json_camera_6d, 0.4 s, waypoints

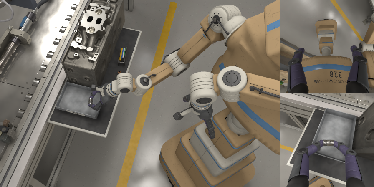R -223 38 1320, -68 34 65, 0 -89 46, 16, tips 0 -15 145, 0 18 146. L 190 76 945, 14 38 91, -50 -77 39, 126, tips 0 75 146, 0 -74 147. Camera 2117, 2 -47 -88
{"right": {"position": [-0.223, 0.038, 1.320], "rotation": [-0.730, -0.311, -0.609, -0.002, -0.889, 0.457], "gripper": 0.016, "thumb": [0.000, -0.015, 0.145], "index": [0.000, 0.018, 0.146]}, "left": {"position": [0.190, 0.076, 0.945], "rotation": [-0.854, 0.513, -0.085, -0.501, -0.770, 0.395], "gripper": 0.126, "thumb": [0.000, 0.075, 0.146], "index": [0.000, -0.074, 0.147]}}

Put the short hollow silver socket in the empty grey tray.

{"right": {"position": [-0.288, 0.021, 1.338], "rotation": [-0.720, -0.345, -0.602, 0.040, -0.887, 0.460], "gripper": 0.002, "thumb": [0.000, -0.004, 0.141], "index": [0.000, -0.001, 0.138]}, "left": {"position": [0.190, 0.076, 0.944], "rotation": [-0.854, 0.513, -0.084, -0.502, -0.770, 0.394], "gripper": 0.126, "thumb": [0.000, 0.075, 0.146], "index": [0.000, -0.074, 0.147]}}
